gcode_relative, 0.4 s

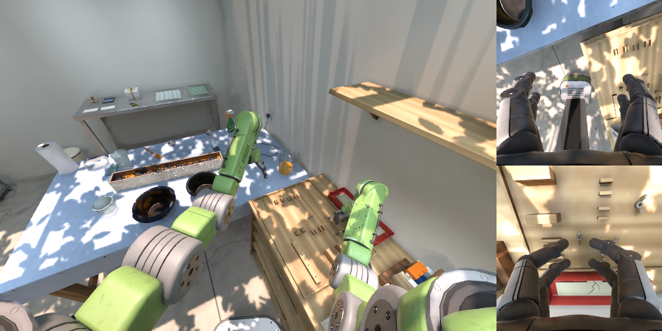R 463 -473 100, -1 0 -100, 94 34 -1, 30, tips 18 -23 146, 18 23 146, -18 22 146, -18 -23 147. L 636 -38 293, 0 0 -100, 0 -100 0, 126, tips 18 74 147, 18 -74 147, -18 -74 147, -18 74 147. Base. Camera 118 -7 833, 73 -4 -69, -6 -100 0

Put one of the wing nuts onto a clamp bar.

T1 G91 G1 X0.9 Y1.9 Z-39.2 A0.0 B0.0 C0.0 S29.5
T2 G91 G1 X-0.1 Y-0.4 Z0.1
